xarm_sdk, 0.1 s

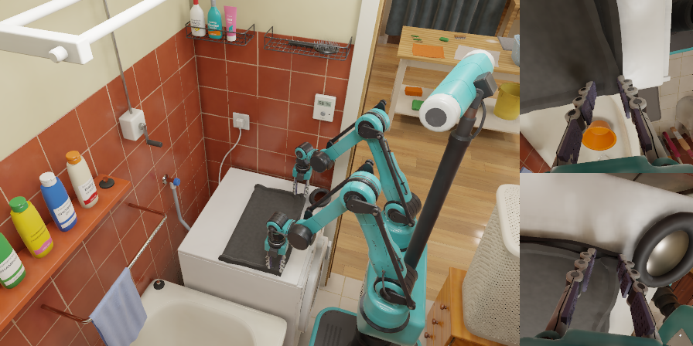R 474 -371 35, 0 0 -100, -100 0 0, 35. L 458 84 36, 0 0 -100, -100 0 0, 35. Camera 204 1028 1350, 25 -72 -64, -94 -33 1
right.set_servo_cartesian([474.1, -371.4, 35.3, 179.9, 0.1, -90.2])
right.set_gripper_position(257)
left.set_servo_cartesian([457.8, 83.9, 35.8, 179.9, -0.1, -89.9])
left.set_gripper_position(253)

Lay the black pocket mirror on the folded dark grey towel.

right.set_servo_cartesian([473.9, -371.0, 45.3, 179.8, 0.1, -90.2])
left.set_servo_cartesian([457.7, 84.3, 46.0, 179.9, -0.1, -89.9])
